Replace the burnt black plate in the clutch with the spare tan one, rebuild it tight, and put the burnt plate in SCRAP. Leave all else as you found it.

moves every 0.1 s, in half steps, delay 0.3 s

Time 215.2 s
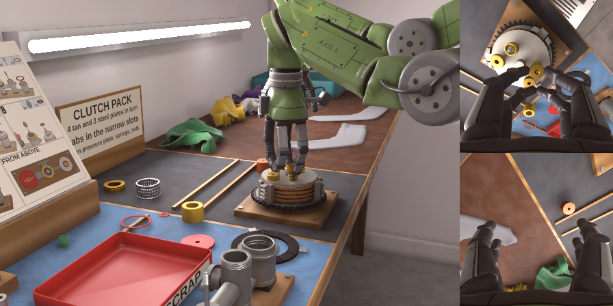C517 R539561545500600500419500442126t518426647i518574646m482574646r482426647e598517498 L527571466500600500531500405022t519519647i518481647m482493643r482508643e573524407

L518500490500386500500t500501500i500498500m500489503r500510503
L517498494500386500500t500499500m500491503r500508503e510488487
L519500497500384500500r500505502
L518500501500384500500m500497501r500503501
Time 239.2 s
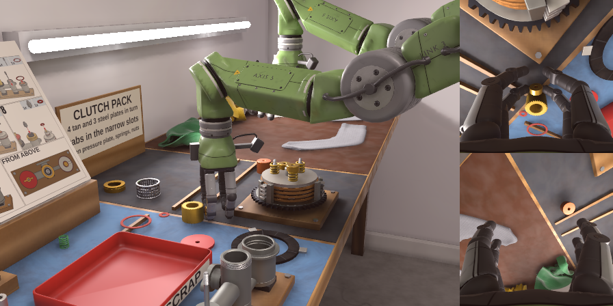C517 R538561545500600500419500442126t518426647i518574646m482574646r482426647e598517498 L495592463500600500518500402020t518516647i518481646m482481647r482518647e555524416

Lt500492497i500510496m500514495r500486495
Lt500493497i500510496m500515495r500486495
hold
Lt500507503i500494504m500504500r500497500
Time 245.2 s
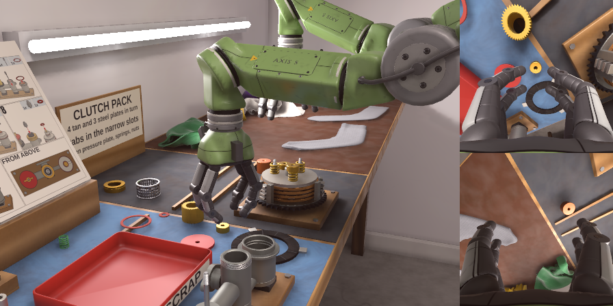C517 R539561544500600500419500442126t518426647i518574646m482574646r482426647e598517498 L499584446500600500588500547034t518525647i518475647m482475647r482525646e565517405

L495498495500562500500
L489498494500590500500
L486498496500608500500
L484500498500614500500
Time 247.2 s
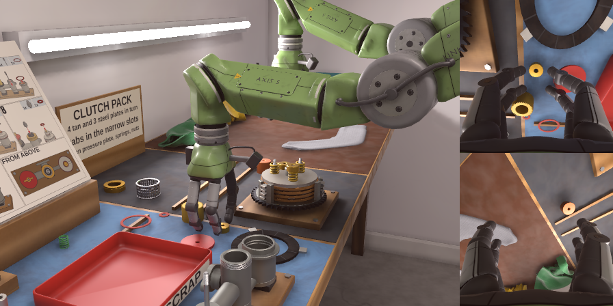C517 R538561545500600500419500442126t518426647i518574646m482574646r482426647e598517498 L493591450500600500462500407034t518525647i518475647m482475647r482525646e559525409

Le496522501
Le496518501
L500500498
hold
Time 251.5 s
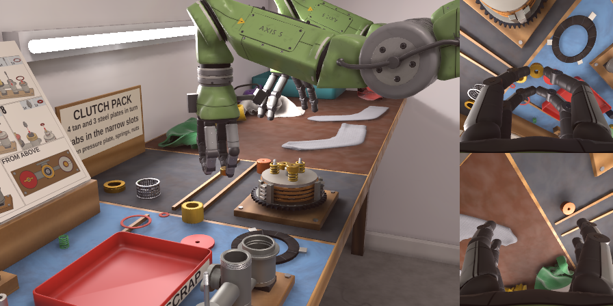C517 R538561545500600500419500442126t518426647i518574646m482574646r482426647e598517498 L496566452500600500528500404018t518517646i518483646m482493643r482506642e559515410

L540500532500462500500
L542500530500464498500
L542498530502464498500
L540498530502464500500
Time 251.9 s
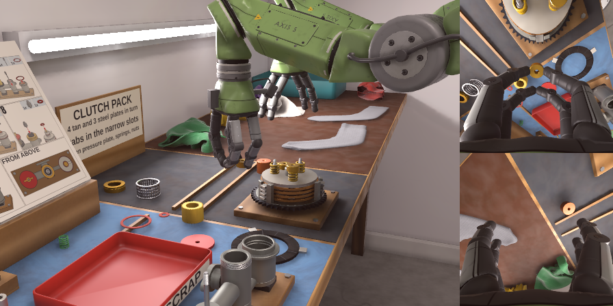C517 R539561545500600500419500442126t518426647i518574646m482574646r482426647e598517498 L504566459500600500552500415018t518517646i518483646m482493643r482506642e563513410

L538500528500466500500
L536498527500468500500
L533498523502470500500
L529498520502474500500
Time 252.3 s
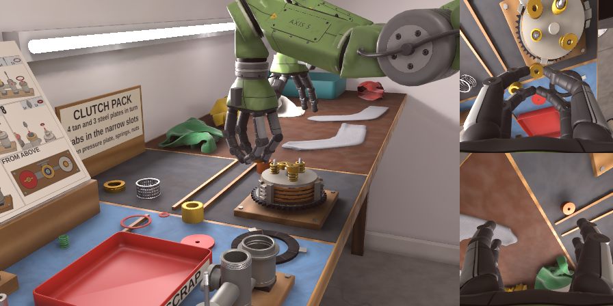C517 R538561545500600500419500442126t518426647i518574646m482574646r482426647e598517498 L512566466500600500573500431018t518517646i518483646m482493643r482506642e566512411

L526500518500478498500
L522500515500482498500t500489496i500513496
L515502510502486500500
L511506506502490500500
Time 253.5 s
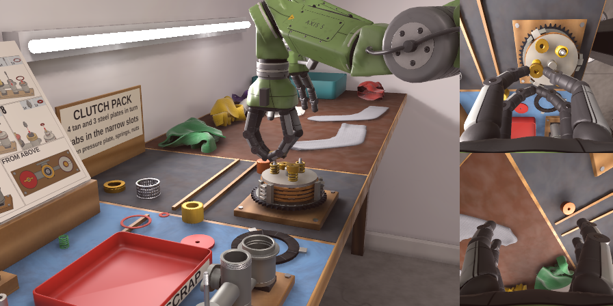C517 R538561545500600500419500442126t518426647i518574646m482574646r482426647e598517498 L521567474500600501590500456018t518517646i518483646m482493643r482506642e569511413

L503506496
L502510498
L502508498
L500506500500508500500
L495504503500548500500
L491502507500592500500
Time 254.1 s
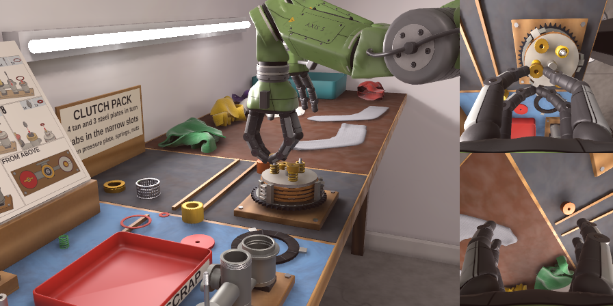C517 R538561545500600500419500442126t518426647i518574646m482574646r482426647e598517498 L522569473500600501590500456018t518517646i518483646m482493643r482506642e569512412

L490500511500614500500
L492498513500618502500
L496498516502618502500
L500498514500620500500
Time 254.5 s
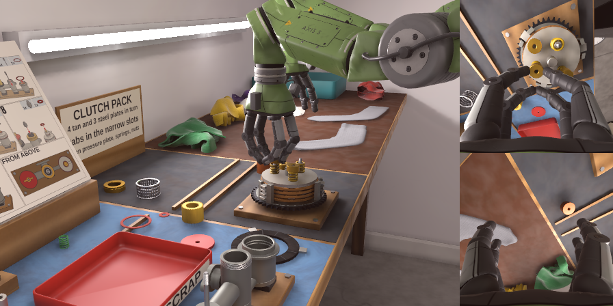C517 R538561545500600500419500442126t518426647i518574646m482574646r482426647e598517498 L520569475500600500563500422018t518517646i518483646m482493643r482506642e568513414

L504498515500620500500
L506498515500620500500
L510500512500620500500
L513498510500620500500
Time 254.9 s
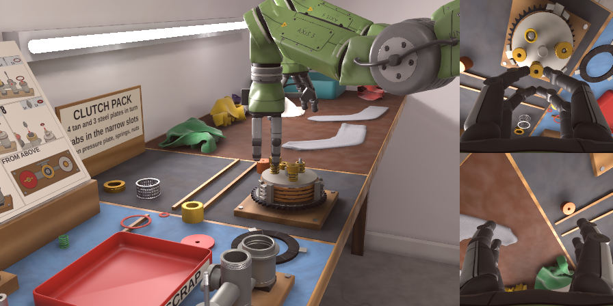C517 R538561545500600500419500442126t518426647i518574646m482574646r482426647e598517498 L519569478500600500482500402018t518517646i518483646m482493643r482506642e566516417

L515498508500618500500
L518498505500618500500
L518500501500620500500
L519500497500614500500
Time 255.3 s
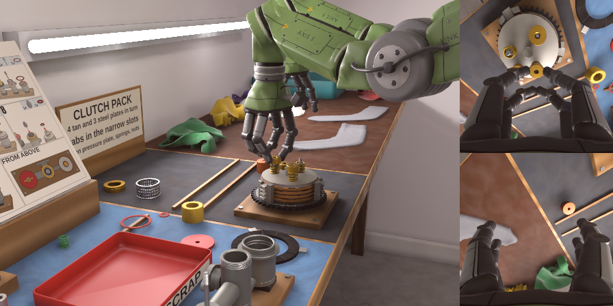C517 R538561545500600500419500442126t518426647i518574646m482574646r482426647e598517498 L521569481500600500414500449018t518517646i518483646m482493643r482506642e565518419

L513500496500578500500
L507500497500540500500
L502498498
hold
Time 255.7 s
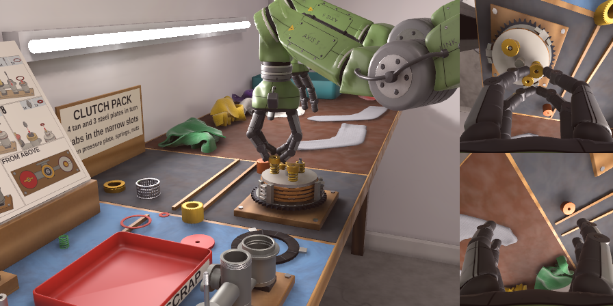C517 R539561545500600500419500442126t518426647i518574646m482574646r482426647e598517498 L524569482500600500404500528018t518517646i518483646m482493643r482506642e566522419

L500498498500500500500
hold
hold
L500496498
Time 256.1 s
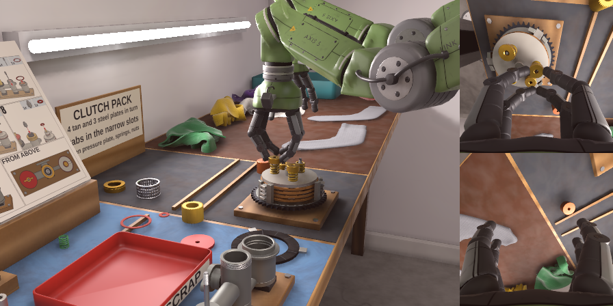C517 R538561545500600500419500442126t518426647i518574646m482574646r482426647e598517498 L525570482500600500407500537018t518517646i518482646m482493643r482506642e567522419

L500494498
hold
L500494498
hold
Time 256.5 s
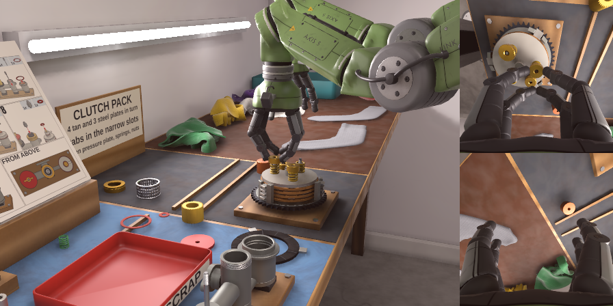C517 R539561545500600500419500442126t518426647i518574646m482574646r482426647e598517498 L525569482500600500407500538018t518516646i518482647m482493643r482506642e567522419

hold
hold
L502490498
L501484496
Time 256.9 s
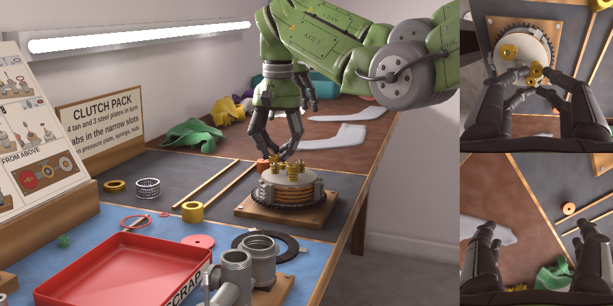C517 R539561545500600500419500442126t518426647i518574646m482574646r482426647e598517498 L525569481500600499407500538018t518516646i518482647m482493643r482506642e567522419

L499484494
L493486489502498498500
L482488481508494497500
L470492471513490496500
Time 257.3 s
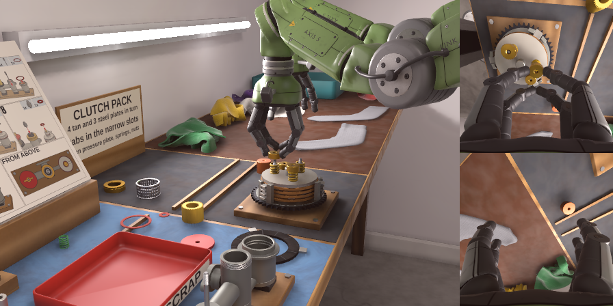C517 R538561545500600500419500442126t518426647i518574646m482574646r482426647e598517498 L525567481500600500407500538018t518516646i518482647m482493643r482506642e567521419

L458496458519484493500
L447498448523480493500t500491497i500516494
L440500441525480494500
L438506439527480494500
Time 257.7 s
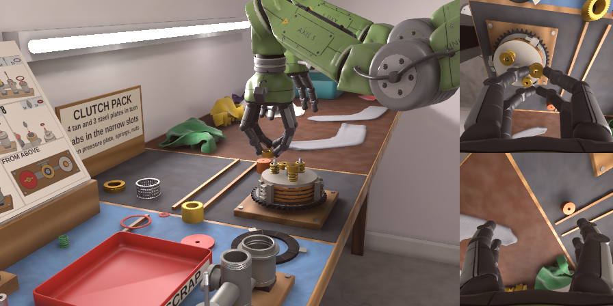C517 R539561545500600500419500442126t518426647i518574646m482574646r482426647e598517498 L520565477502600506406500533018t518516646i518482647m482493643r482506642e566521416

L440520437527478496500
L444532441527476498500
L454546451529476498500
L465554463531476498500
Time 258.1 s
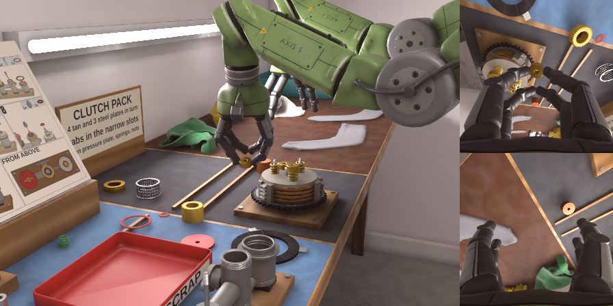C517 R538561545500600500419500442126t518426647i518574646m482574646r482426647e598517498 L507566466505596526402500518018t518517646i518483646m482493643r482506642e565524408

L480558473530476500500
L488556482530476502500
L495550489528478504500
L501542492526480504500
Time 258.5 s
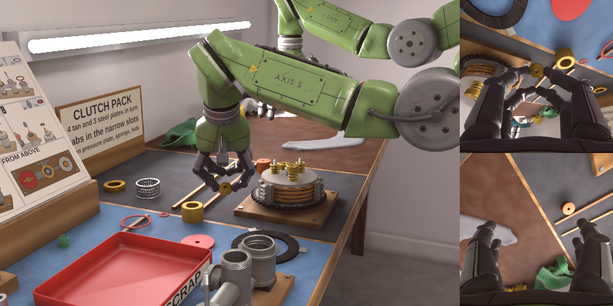C517 R538561545500600500419500442126t518426647i518574646m482574646r482426647e598517498 L498577457500587548400501499018t518517646i518483646m482493643r482506642e569532399

L503534494522482503500
L505526497516486502500
L502518498
L502512498504498503500
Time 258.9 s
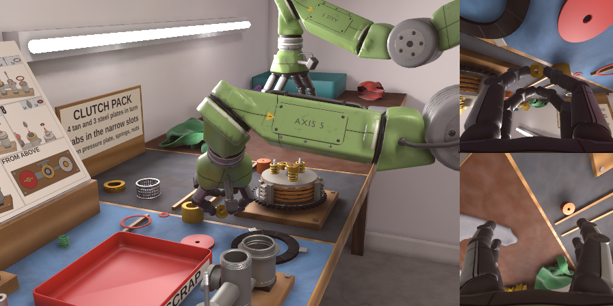C517 R538561544500600500419500442126t518426647i518574646m482574646r482426647e598517498 L496585456492578562401500486018t518517646i518483646m482493643r482506642e575535396

L501504496
L503502494
L503502492
L503502490
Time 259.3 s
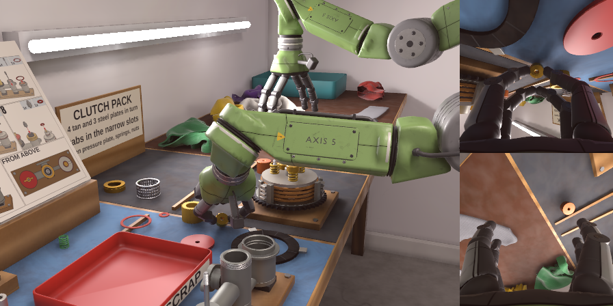C517 R538561545500600500419500442126t518426647i518574646m482574646r482426647e598517498 L496589455488574566402500482018t518517646i518483646m482493643r482506642e579537395

L503504490
L505504491
L505506491
L505506493
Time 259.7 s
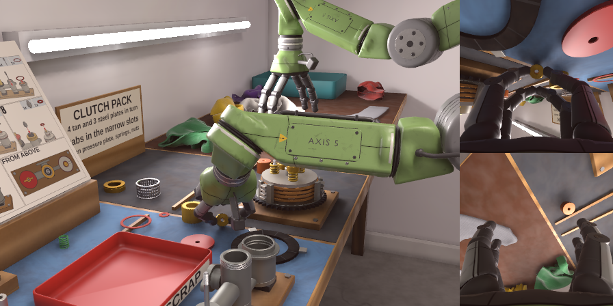C517 R539561545500600500419500442126t518426647i518574646m482574646r482426647e598517498 L497588454487574566402500481018t518517646i518483646m482493643r482506642e579537395

L505504493
L505502493
L503502492
L503502492
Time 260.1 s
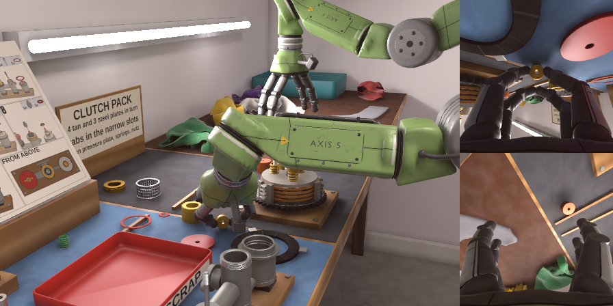C517 R538561545500600500419500442126t518426647i518574646m482574646r482426647e597517498 L497589453487574566402500481018t518517646i518483646m482493643r482506642e580537394

L503498494
L502496498t500492497i500511496m500502499r500498499
L502496500t500497499i500504499m500501500r500499500
Lt500501500i500499500m500499500r500501500
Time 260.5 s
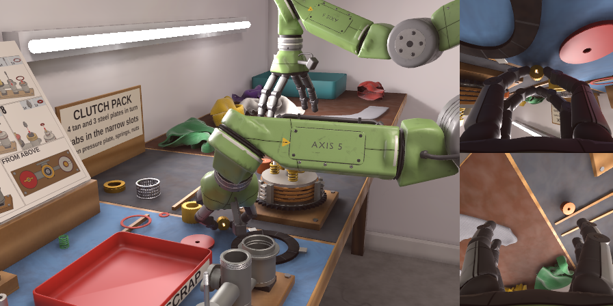C517 R538561545500600500419500442126t518426647i518574646m482574646r482426647e598517498 L497589451487574566402500482018t518517646i518483646m482493643r482506642e580537394

Lt500501500i500499500m500499500r500501500
Lt500502500i500498500m500498500r500502500
Lt500502500i500498500m500497500r500503500
Lt500505500i500495500m500492501r500508501
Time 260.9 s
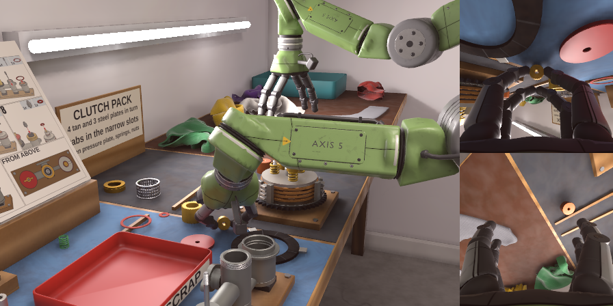C517 R538561544500600500419500442126t518426647i518574646m482574646r482426647e598517498 L497589451488574566402500482021t518519647i518482647m482492643r482507643e580537394

Lt500504500i500496500m500489503r500511503
Lt500502500m500490503r500511503
Lm500492502r500508502
L500498500496500499500m500495501r500505501
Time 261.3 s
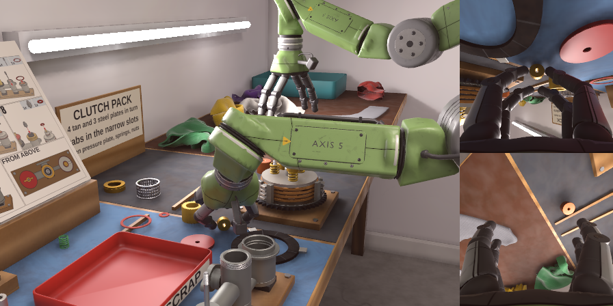C517 R538561544500600500419500442126t518426647i518574646m482574646r482426647e598517498 L497589451488574566402500482028t518523647i518478647m482487643r482513643e580537394

L499496504484500496500r500503501
L499494508471500494500
L501492510460500494500
L501494510458500494500
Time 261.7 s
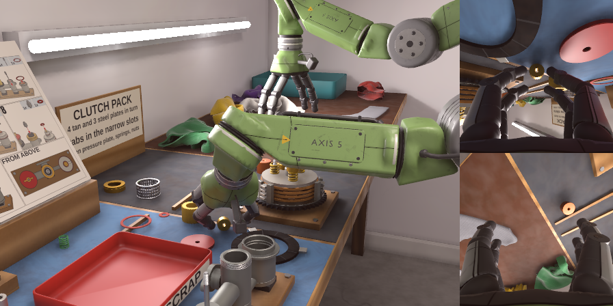C517 R538561544500600500419500442126t518426647i518574646m482574646r482426647e598517498 L497589452488576564402500482031t518524647i518477647m482478646r482522646e580537394

L498494512461500492500
L498496512461500492500
L499498510461500492500
L501500510461500492500
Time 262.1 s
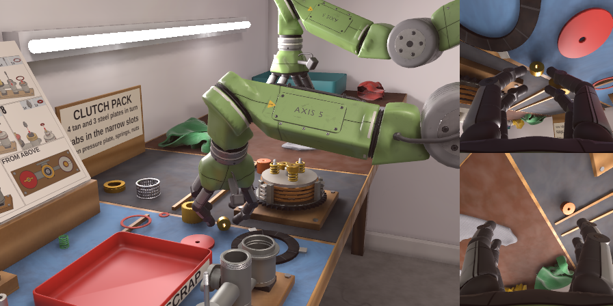C517 R538561545500600500419500442126t518426647i518574646m482574646r482426647e598517498 L497588453492591542402500481031t518524647i518477647m482477646r482523647e574535397

L501502510461500492500
L499502508463500493500
L499502504474500496500
hold
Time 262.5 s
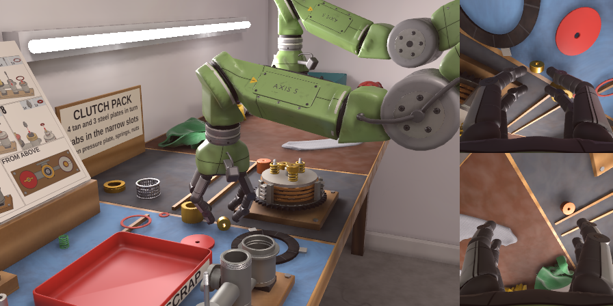C517 R538561545500600500419500442126t518426647i518574646m482574646r482426647e598517498 L497589455497599515402500481031t518524647i518477647m482477646r482523647e565531404

hold
hold
hold
hold
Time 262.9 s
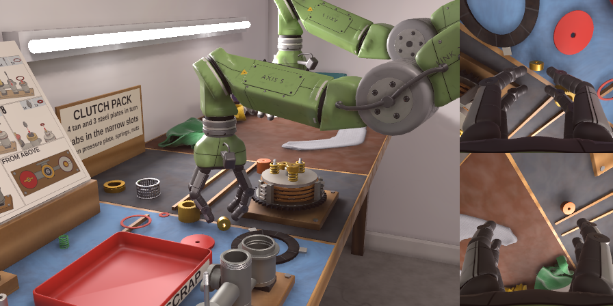C517 R538561545500600500419500442126t518426647i518574646m482574646r482426647e598517498 L496589455500600499402500481031t518524647i518477647m482477646r482523646e559528411

L503500492t500499500i500501500r500499500
L504500486
L504504488
L503508494t500497500i500503500m500502500r500498500
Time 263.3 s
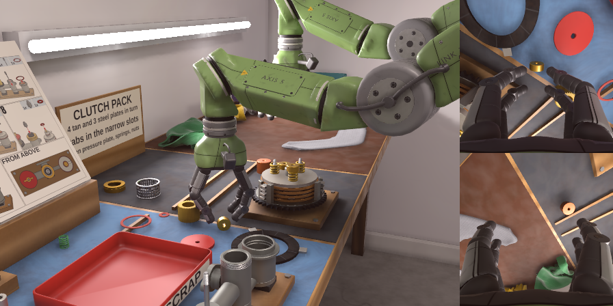C517 R538561545500600500419500442126t518426647i518574646m482574646r482426647e598517498 L497589455500600500402500481031t518524647i518477647m482477646r482523647e560528411

L502510498t500495500i500505500m500504500r500495500
L500508498t500495500i500505500
Lt500495500i500505500m500504500r500495500
L502500498t500499500i500501500m500504500r500496500
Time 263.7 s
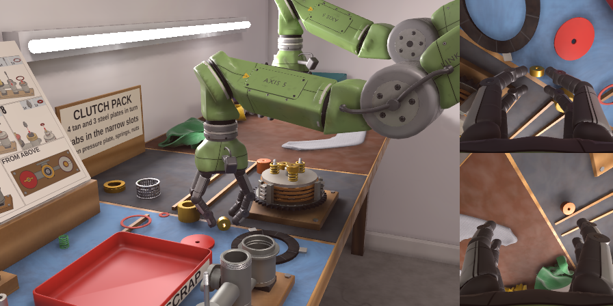C517 R539561545500600500419500442126t518426647i518574646m482574646r482426647e598517498 L497591453500600500402500481026t518521647i518479647m482478646r482522646e560528410

Lm500504500
Lt500497499i500505498m500501499r500498499
Lt500492498i500510497m500505498r500494498
Lt500489496i500514495m500510496r500489495
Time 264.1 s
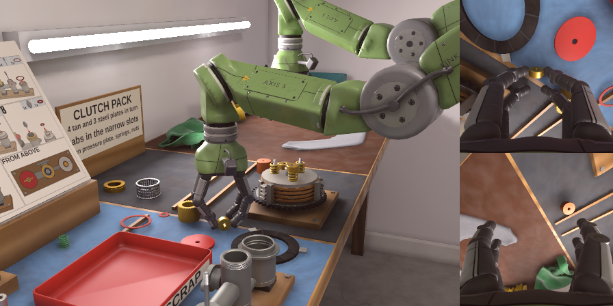C517 R538561545500600500419500442126t518426647i518574646m482574646r482426647e598517498 L497591453500600500402500481021t518518647i518481647m482483646r482516646e560529410

Lt500489496i500515495r500490496
hold
L500498498502500500500
L500494498510500501500
L503488496518500503500
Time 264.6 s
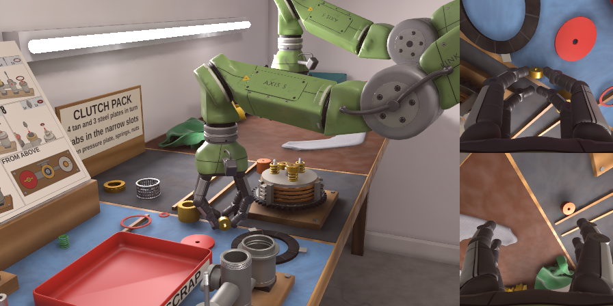C517 R538561545500600500419500442126t518426647i518574646m482574646r482426647e598517498 L497592453500600500402500481018t518516647i518482647m482492643r482506643e561529409

L503486494528500504500
L503488492535500507500
L503490492539500508500
L503494492539500508500
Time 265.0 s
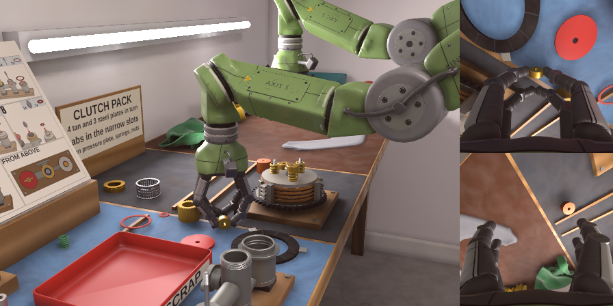C517 R538561545500600500419500442126t518426647i518574646m482574646r482426647e598517498 L497591454499600506402500481018t518516647i518482647m482492643r482506642e562529407

L501496492539500508500
L501496492539500508500
L503496492539500508500
L503500492539500508500
